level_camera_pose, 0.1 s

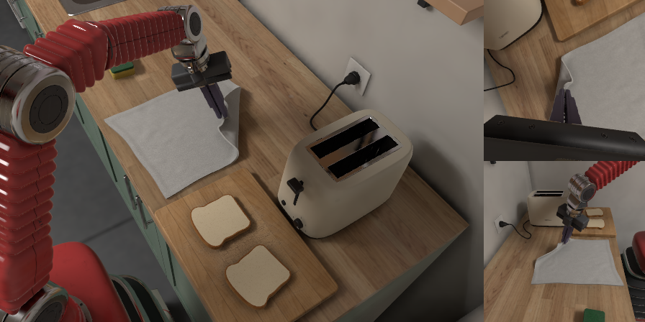R -9 815 754, 33 94 2, -94 33 -5, 3. Camera 891, 4 80 59, 100 -5 0
R498704438533594502406533495003

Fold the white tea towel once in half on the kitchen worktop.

R486702436537593502407537493000
